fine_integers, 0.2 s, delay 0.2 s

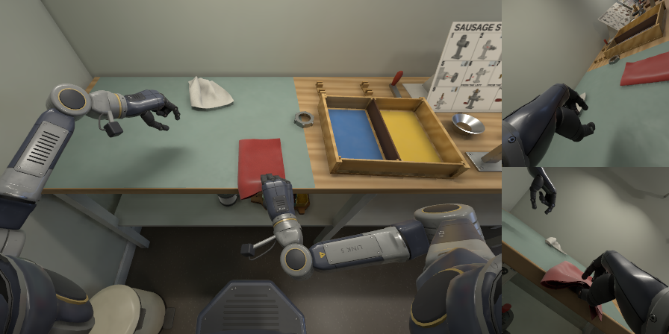R 420 -38 890, 74 16 -66, 64 13 75, 7, tips 15 31 124, 16 62 125, 6 43 73, -10 40 65, -21 39 59. L 578 239 989, 25 -25 -94, -62 70 -35, 16, tips 15 -25 124, 15 -69 125, 6 -44 74, -10 -40 66, -22 -39 60. Base. Head 0 55. Camera 105 1 1430, 57 0 -82, 0 -100 0
42018,-3820,88970,15553,19127,8721,728,1540,3067,12397,1575,6244,12501,630,4346,7291,-986,4015,6522,-2145,3918,5911,57789,23947,98937,-10585,27623,-4980,1621,1468,-2485,12429,1536,-6861,12517,645,-4350,7430,-972,-4010,6615,-2154,-3880,5979,0,0,0,5,9584

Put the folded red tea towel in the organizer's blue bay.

41774,-3774,88563,15539,19125,8701,99,1483,3504,12443,1619,5663,12558,627,4352,7416,-990,4021,6546,-2137,3921,5949,57778,23953,98944,-10586,27623,-4986,1627,1481,-2422,12434,1522,-6823,12513,637,-4343,7499,-975,-4014,6685,-2126,-3899,5915,16,8,2,5,9578
